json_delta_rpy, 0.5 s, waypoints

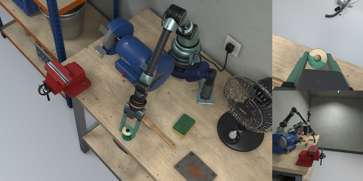R 247 440 88, 22 39 -90, 87 -49 0, 48. Camera 221 1252 1619, 0 -56 -83, -100 -5 3

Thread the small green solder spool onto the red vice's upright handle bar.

{"arm": {"position": {"x": 101.3, "y": -53.9, "z": 43.4}, "rotation": {"roll": 0.1, "pitch": 0.1, "yaw": -12.5}, "grip": 0.55}}
